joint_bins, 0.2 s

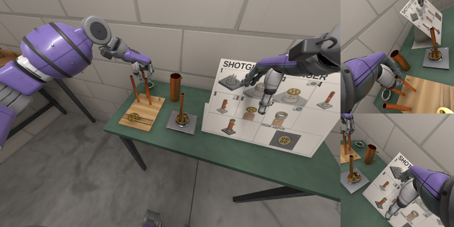R joints 126 55 -80 125 -108 80 -124, 487 -131 232, 0 0 -100, 97 26 0, 96, tips 15 -12 123, 21 106 124, 4 106 125, -13 107 122. L joints 93 62 -51 96 91 -68 -17, 559 256 163, 4 -4 -100, -70 71 -5, 5, tips 15 -37 124, 24 -57 126, 6 -57 125, -10 -40 65. Torso joints 394. Head 17 50. Camera 172 23 450, 62 19 -76, 29 -96 0

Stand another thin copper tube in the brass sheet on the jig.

128 128 128 128 128 128 128 255 128 128 128 128 128 128 128 128 128 128 128 128 128 128 128 128 128 128 128 0 129 125 126 127 130 127 128 130 127 128 128 128 128 128 128
